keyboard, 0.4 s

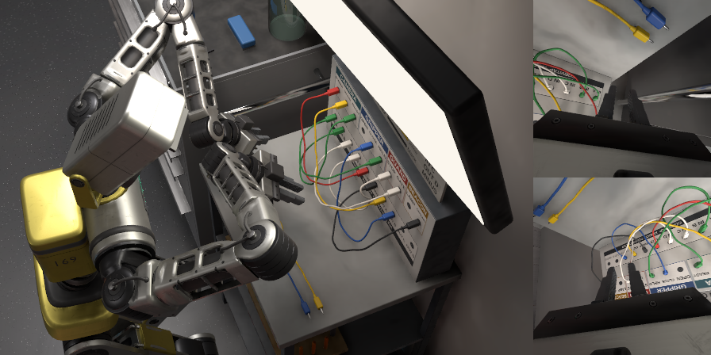R 51 1398 913, 75 66 5, -5 -1 100, 22. L -33 1490 1140, 55 69 48, -66 0 75, 22. Base. Camera 1603, -1 83 56, 100 1 0

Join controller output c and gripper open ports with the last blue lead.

R> d2 f49 s53 e16 L> a18 f17 s11 i1 q15 l1
